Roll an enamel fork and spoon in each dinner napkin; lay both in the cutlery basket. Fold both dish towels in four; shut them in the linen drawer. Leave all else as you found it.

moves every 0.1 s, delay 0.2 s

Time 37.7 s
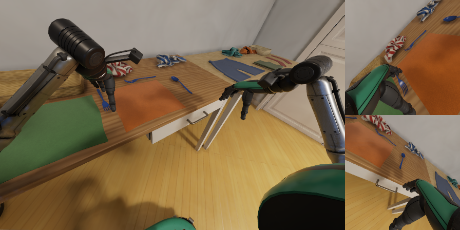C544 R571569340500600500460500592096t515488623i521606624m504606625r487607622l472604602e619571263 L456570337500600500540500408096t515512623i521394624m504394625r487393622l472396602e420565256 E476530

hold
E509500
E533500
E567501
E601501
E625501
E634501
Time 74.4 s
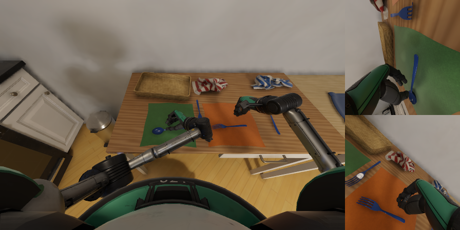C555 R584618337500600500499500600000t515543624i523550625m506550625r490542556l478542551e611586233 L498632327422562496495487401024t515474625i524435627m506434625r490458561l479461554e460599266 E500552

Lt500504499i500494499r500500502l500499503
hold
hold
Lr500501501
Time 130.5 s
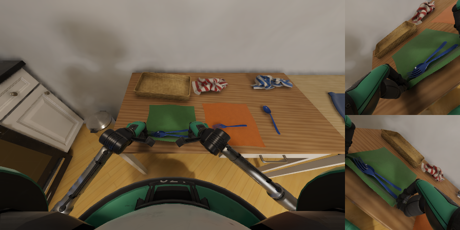C555 R527631310495600499488500599000t516537625i524548625m506547625r489543556l478542551e598596233 L469632311506600500491501400000t516455623i524452625m506457624r490459561l479460555e418598216 E500552

Lr500499497l500499498
R500499502 L499499501499500500500l500499498
R501496505499500500500 L499496505498501500500e496501510
R501494509498499501500 L499493508498502499500r499499499
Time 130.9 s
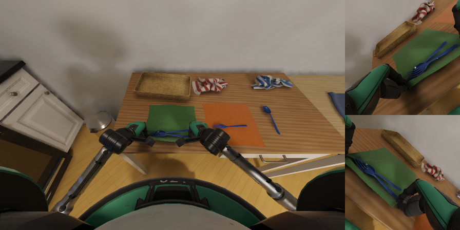C555 R527631310495600499488500599000t516537625i524548625m506547625r489543556l478542551e598596233 L469632311506600500491501400000t516455623i524451625m506457624r490459557l478459552e418598216 E500552

R501492511497498501500 L499492510497502499500
R501492511497498501500 L499493510497501499500r499498499
R501492511497499501500 L499493510497501500500
R501494510497499501500 L500494510497501500500
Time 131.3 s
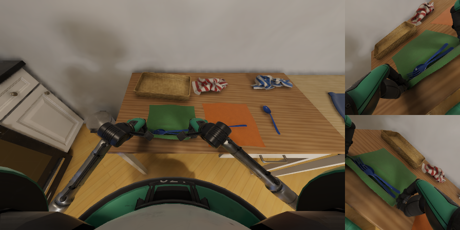C555 R527629314494600496487503599000t516537625i524548625m506547626r489543556l478542551e597597236 L469629314507600497489497401000t516455623i524451625m506457624r490458556l478458551e417599221 E500552

R502495511497499500500 L500494511497501499500
R502495513496500500500 L500496511496500499500
R501495514496500500500 L499496512496500500500
R500496513496500500500 L499496512496500501500
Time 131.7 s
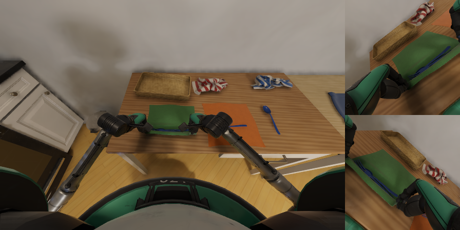C555 R527626318493599492485507599000t516537625i524548625m506547626r489543556l478542551e596597241 L469627318508599492487493401000t516455623i524451625m506457624r489457556l478458551e418600227 E500552

R500497512496500500500 L499497512496500500500
R500497512495500500500 L499498513496500500500
R500498513495500500500 L499498514496500500500
R500498513496500500500 L499499514496500500500
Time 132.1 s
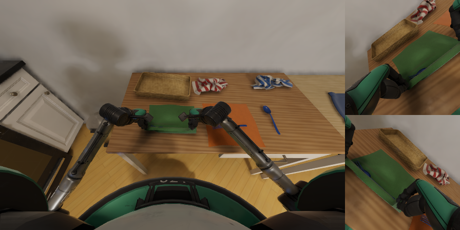C555 R527625323493599486485513598000t516537625i524548625m506547626r489543556l478542551e593598247 L469626323507599486487487402000t516455623i524451625m506457624r489457556l478458551e420601235 E500552

R500499513497500500500 L499500513496500500500
R501501512497500499500 L500501513496500500500
R501503512496500500500 L500502512496500500500
R500503513496500500500 L500503512497500500500
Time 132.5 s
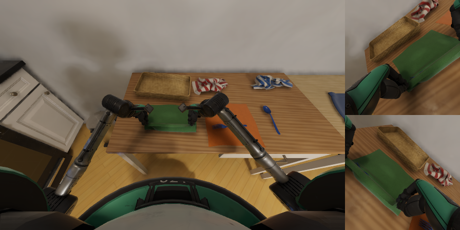C555 R527625328493598480485519597000t516537625i524548625m506547626r489543556l478542551e589598253 L468626328507598480487481403000t516455623i524451625m506457624r489457556l478458551e422601243 E500552

R500503513496500500500 L500503512497499500500
R500503513497500500500 L499503513497499500500
R501504514497500500500 L499503513496500500500
R501504511497500500500 L499502511
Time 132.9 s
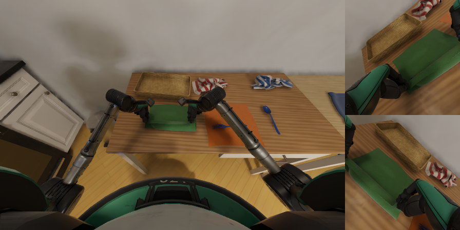C555 R527626333493596475485524596000t516537625i524548625m506547626r489543556l478542551e586598259 L469627333508597475487476404000t516455623i524451625m506457624r489457556l478458551e425601249 E500552

L499501506
R500500501
hold
L500499500
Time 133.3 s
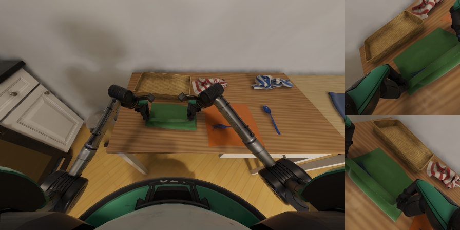C555 R527627337493596471485527595000t516537625i524548625m506547626r489543556l478542551e584597262 L468628336508596472487473405000t516455623i524451625m506457624r489457556l478458551e426600253 E500552

hold
R501501502 L500500503499500500500
R501502504498501499500 L500501506498501500500
R501503505 L500502509498501500500
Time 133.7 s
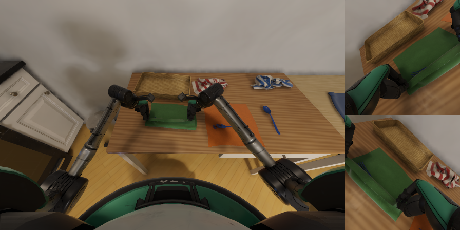C555 R527627337493596472485527595000t516537625i524548625m506547626r489543556l478542551e584597263 L468628336508596472487473404000t516455623i524451625m506457624r489457556l478458551e426600254 E500552

R500503506497501500500 L500504510498501500500
R500504506497501500500 L501504510497501500500
R501503506 L501503510497501500500
R501504506498501499500 L501503511498501500500
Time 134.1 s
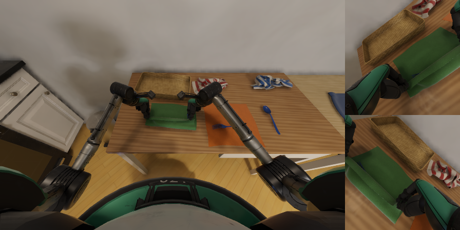C555 R527628339493595468487530594000t516537625i524548625m506547626r489543556l478542551e583597264 L468629340508595469486470406000t516455623i524451625m506457624r489457556l478458551e427600257 E500552

R501504506497501499500 L500504510498501500500
R501504506497501500500 L500505509498501499500
R501505506498501500500 L500505508498501499500
R501506506498501499500 L500505508498501500500
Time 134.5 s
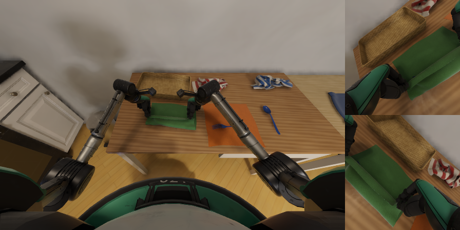C555 R527630341494594465488534593000t516537625i524548625m506547626r489543556l478542551e581596267 L469631344507593465484467407000t516455623i524451625m506457624r489457556l478458551e429598262 E500552

R501506505498501499500 L500506508498501500500
R502506505498501499500 L500506508498501500500
R502506506498501500500 L500507507498501500500
R501506506498502500500 L500507507498501500500
